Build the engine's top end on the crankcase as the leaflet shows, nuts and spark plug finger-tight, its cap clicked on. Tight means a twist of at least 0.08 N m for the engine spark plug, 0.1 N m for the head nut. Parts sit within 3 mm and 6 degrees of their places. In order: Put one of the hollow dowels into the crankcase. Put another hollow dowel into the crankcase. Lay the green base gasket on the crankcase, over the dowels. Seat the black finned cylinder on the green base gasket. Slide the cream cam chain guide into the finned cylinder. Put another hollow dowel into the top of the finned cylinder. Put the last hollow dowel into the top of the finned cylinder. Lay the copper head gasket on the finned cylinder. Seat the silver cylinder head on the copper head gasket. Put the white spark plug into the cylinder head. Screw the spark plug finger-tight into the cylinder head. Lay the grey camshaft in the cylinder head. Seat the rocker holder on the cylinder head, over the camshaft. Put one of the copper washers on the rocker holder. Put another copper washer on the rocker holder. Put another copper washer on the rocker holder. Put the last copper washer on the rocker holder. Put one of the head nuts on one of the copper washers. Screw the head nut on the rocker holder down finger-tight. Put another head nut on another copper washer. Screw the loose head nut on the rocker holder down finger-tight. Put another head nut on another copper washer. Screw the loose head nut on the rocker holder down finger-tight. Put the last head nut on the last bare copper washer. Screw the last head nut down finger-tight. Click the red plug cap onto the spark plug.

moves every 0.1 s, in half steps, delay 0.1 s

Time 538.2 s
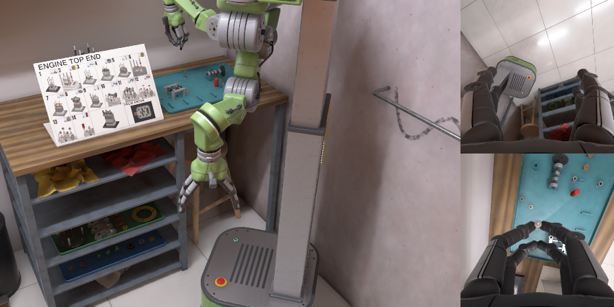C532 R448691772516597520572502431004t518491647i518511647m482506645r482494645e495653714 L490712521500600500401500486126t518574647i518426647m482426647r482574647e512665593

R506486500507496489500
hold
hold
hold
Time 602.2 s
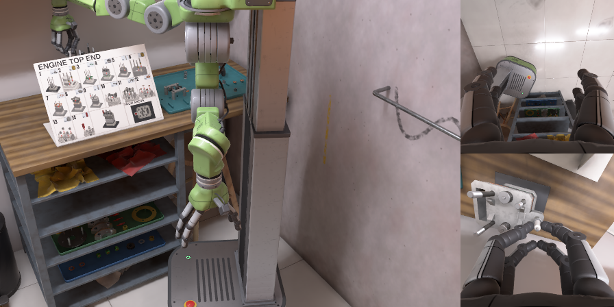C532 R340690732500600500437501422009t518488646i518513647m482507646r482492646e408629696 L491712493500600500411500453126t518574647i518426647m482426647r482574647e488663569

Rt500499500i500503499
Ri500502499m500503500r500497500
Rm500506500r500496500
R502498496500490502500t500499500r500496500
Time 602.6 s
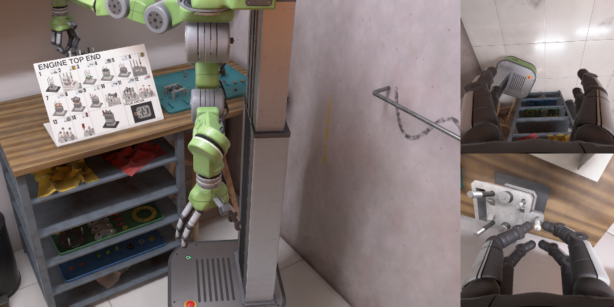C532 R340690732501600500437501422014t518485646i518515646m482509646r482489646e408629696 L491712493500600500411500453126t518574647i518426647m482426647r482574647e488663569

R498498492500450500500m500505500
R497498486500410500500
R497496482500392500500
R501498480500388500500
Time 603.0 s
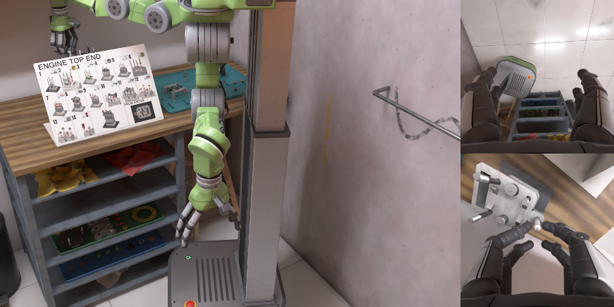C532 R339689730500600500467500406015t518485646i518516646m482515646r482485646e408631695 L491712493500600500411500453126t518574647i518426647m482426647r482574647e488663569

R505498480500388500500
R509498480500388500500
R513498483500388500500
R515498487500388500500
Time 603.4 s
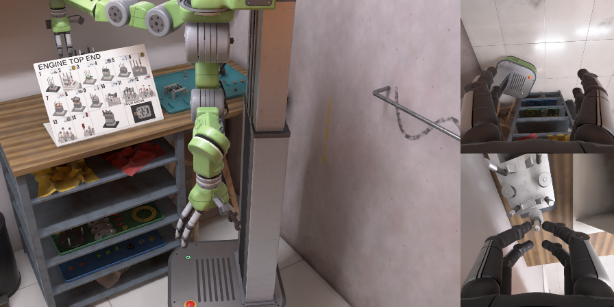C532 R339690727500600500537500407015t518485646i518516646m482515646r482485646e408636693 L491712493500600500411500453126t518574647i518426647m482426647r482574647e488663569

R517498489500390498500
R518498491500390498500e506532496 Le500498500
R518498495500388500500
R520500499500398500500i500501501
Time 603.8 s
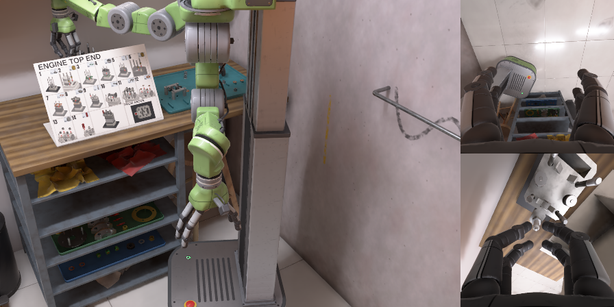C532 R342689724500600500596500473015t518485646i518515646m482515646r482485646e410643692 L491712493500600500412500453126t518574647i518426647m482426647r482574647e488663569

R514498503500438500500
hold
R502498500500498500500
hold
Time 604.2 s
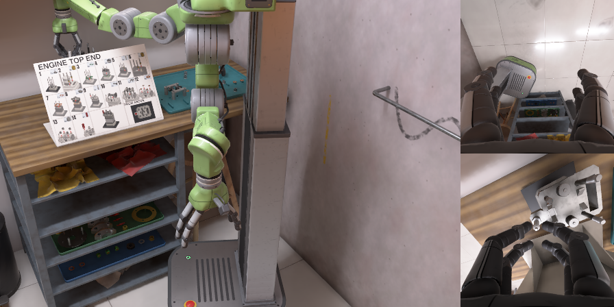C532 R344689724500600500598500521015t518485646i518516647m482515646r482485646e411647692 L491712493500600500411500453126t518574647i518426647m482426647r482574647e488663569

R502498496
hold
hold
hold
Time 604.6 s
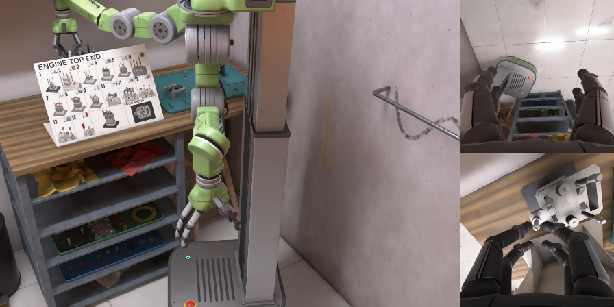C532 R344690724500600500598500521015t518485646i518516647m482515646r482485646e411647692 L491712493500600500411500453126t518574647i518426647m482426647r482574647e488663569

hold
R502498500
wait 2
Ri500499500
R502498498t500505500i500495500m500496500r500504500
hold
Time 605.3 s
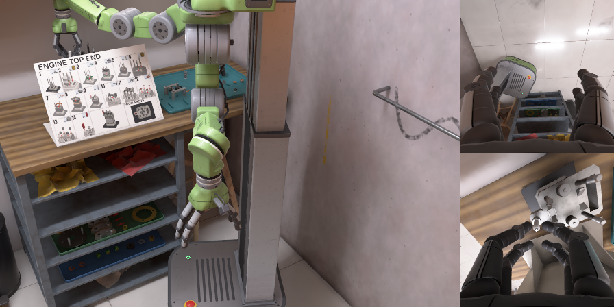C532 R344690724500600500598500521015t518485646i518515647m482515646r482485646e411646692 L491712493500600500411500453126t518574647i518426647m482426647r482574647e488663569

Ri500495500
Rt500499500i500494500m500496500r500504500
Rt500499500i500499500m500496501r500504501
Rm500496500
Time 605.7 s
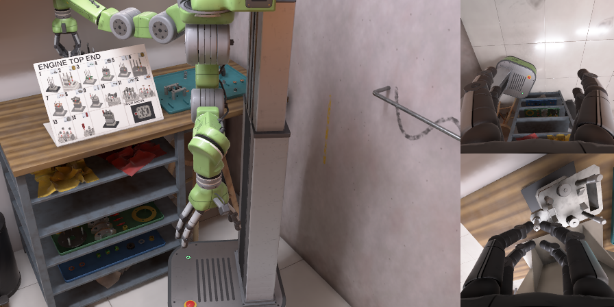C532 R344690724500600500598500521008t518487647i518511648m482511646r482490646e411646692 L491712493500600500411500453126t518574647i518426647m482426647r482574647e488663569

Rm500495500r500505500
Rt500502499i500496498m500498499r500502499
R498498498500528500500t500508497i500487495m500491496r500510495
R492498498500572500500t500513494i500479490m500483491r500517490
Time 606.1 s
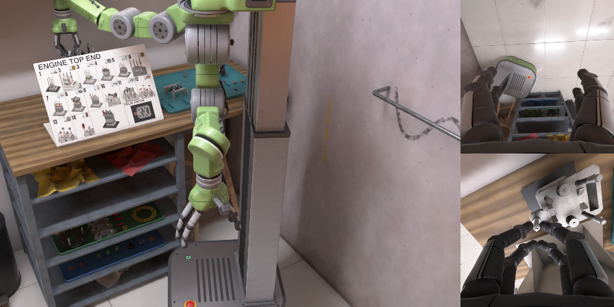C532 R344690724500600500598500519008t518487647i518511647m482507646r482493647e411646692 L491712493500600500411500453126t518574647i518426647m482426647r482574647e488663569

R486498499500602500500t500516492i500476487m500479488r500521488
R484498503500612500500i500477488
R486496507500612502500i500477488
R490496509502610502500t500515493
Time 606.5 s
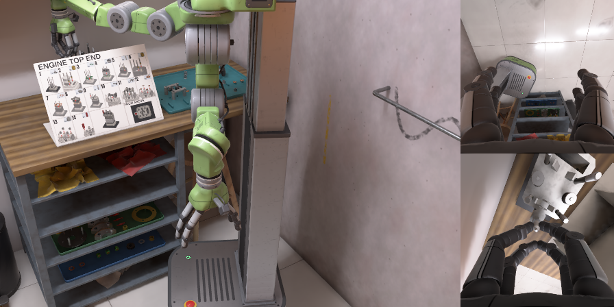C532 R341690725501600500585499448005t518489646i518509646m482505645r482495645e409641692 L491712493500600500411500453126t518574647i518426647m482426647r482574647e488663569

R491496512502610502500e492476508
R493496514500612500500e494474510
R497496516500612500500
R501496516502612502500
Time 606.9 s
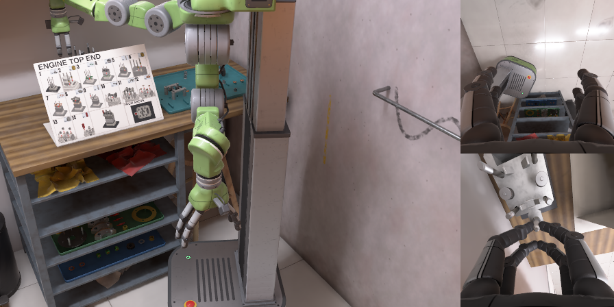C532 R339690728501600500521500402005t518489646i518509646m482505645r482495645e408635694 L491712493500600500411500453126t518574647i518426647m482426647r482574647e488663569

R505496516502612502500
R509498514500610500500
R509498510500582500500e502494506 Le500498500
R508498504500540500500
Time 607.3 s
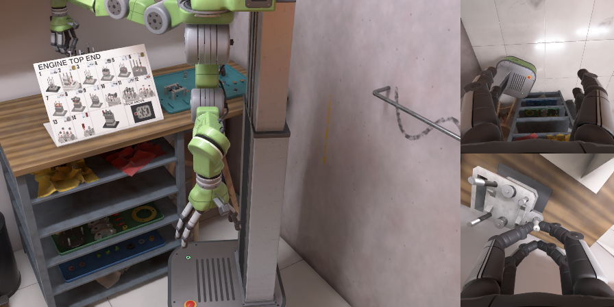C532 R339690731500600500445500417005t518489646i518509646m482505645r482495645e408630696 L491712493500600500411500453126t518574647i518426647m482426647r482574647e488663569

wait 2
Rt500514494i500478489m500482490r500519490
Rt500507498i500489496m500491496r500509496
Rt500499500i500499500m500499500r500500501
Ri500501500m500501500r500499500
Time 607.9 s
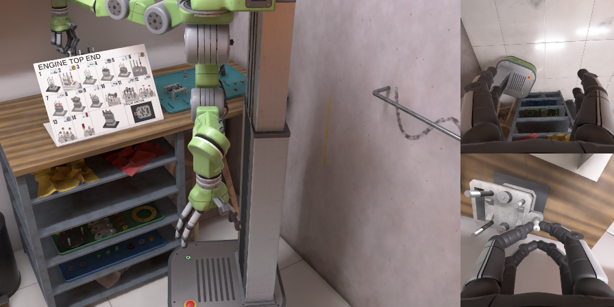C532 R339690732500600500437500422005t518489646i518510647m482506645r482495645e408630696 L491712493500600500412500453126t518574647i518426647m482426647r482574647e488662569

Rt500498499i500501499m500501499r500499499
Rt500498499i500501499m500502499r500498499
Rt500497500i500502500m500502500r500497500
Rt500499500i500502499m500502500r500498500
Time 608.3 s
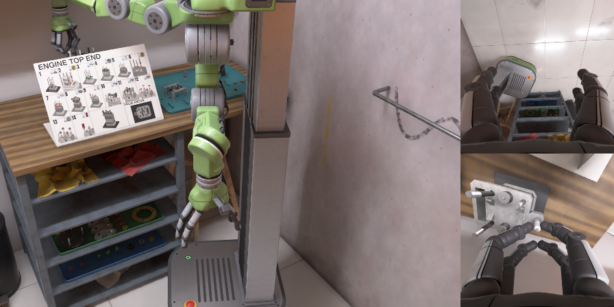C532 R340690732500600500437500422011t518486645i518513647m482508645r482492645e408630696 L491712493500600500411500453126t518574647i518426647m482426647r482574647e488662569

Rt500501500
R500496494500472500500
R497496488500428500500t500500501i500501501m500504501r500496501
R495496484500398500500i500501501m500505501r500495501
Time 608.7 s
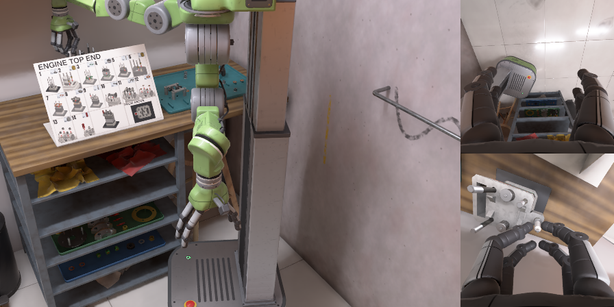C532 R339690731501600500449500414012t518487645i518514646m482509645r482491645e408630696 L491712493500600500411500453126t518574647i518426647m482426647r482574647e488662569

R499498482500390500500t500498501m500505501r500495501
R503498480500388500500
R507498480500388500500r500498500
R509496482500388502500
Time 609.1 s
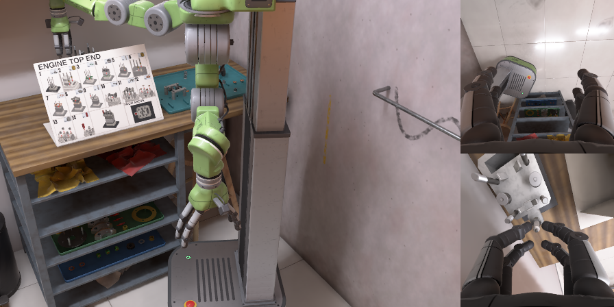C532 R339690728501600500527500404015t518485647i518515647m482514646r482486646e407635694 L491712493500600500411500453126t518574647i518426647m482426647r482574647e488662569

R513498485500388500500m500501500r500499500
R517498487500388500500
R519498489500388500500
R518498493500390500500
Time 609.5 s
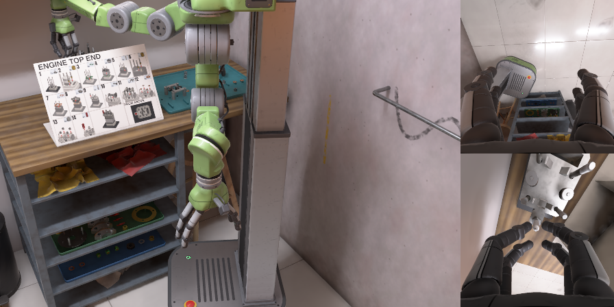C532 R341690725500600500589500454015t518484647i518515647m482515646r482485646e409641692 L491712493500600500411500453126t518574647i518426647m482426647r482574647e488662569

R518498497500390498500
R518500501500416498500i500502500
R510500501500460500500i500503500
Ri500501500
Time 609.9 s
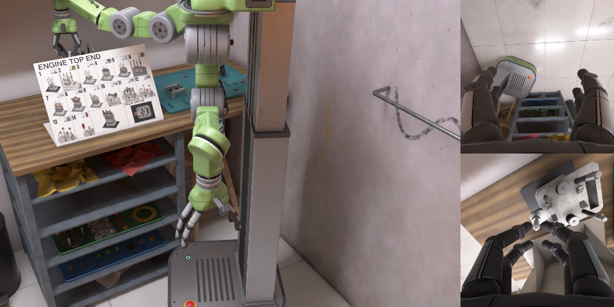C532 R344690724500600500598500520014t518484647i518515647m482515646r482485646e411646692 L491712493500600500411500453126t518574647i518426647m482426647r482574647e488662569

hold
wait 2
Rt501504500i500497500m500497500r500503500
Rt501505500i500495500m500496500r500504500
Rt500505500r500504500
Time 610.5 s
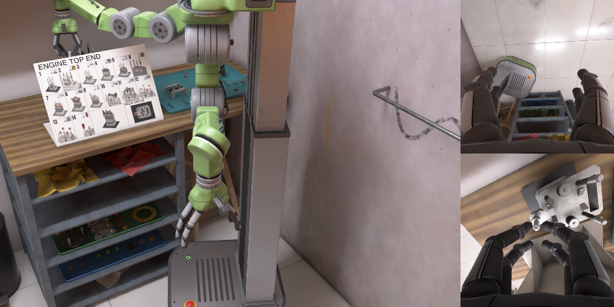C532 R344690724500600501598500521014t518485647i518515647m482515646r482485646e411646692 L491712493500600500411500453126t518574647i518426647m482426647r482574647e488662569

Rt500500499i500495500m500496500r500505500
Rt500500499i500495500m500496500r500504500
Ri500500499m500496500r500505500
Ri500501499m500496500r500505500
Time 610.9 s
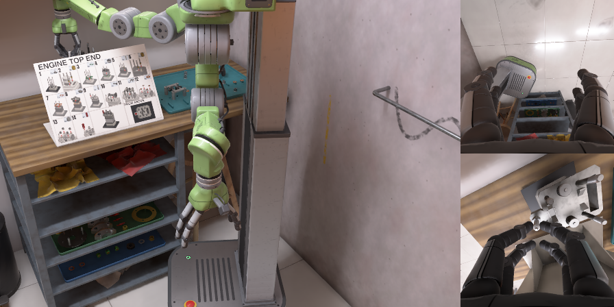C532 R344690724500600501598500521008t518487647i518511647m482510646r482490646e411646692 L491712493500600500411500453126t518574647i518426647m482426647r482574647e488662569

Rt500501500m500496500r500505500
R502498498500508500500i500499500m500499500r500501500
R496498498500544500500t500507498i500490497m500491496r500509496
R490498499500578500500t500512495i500481492m500483491r500517491e490486501 Le500498500
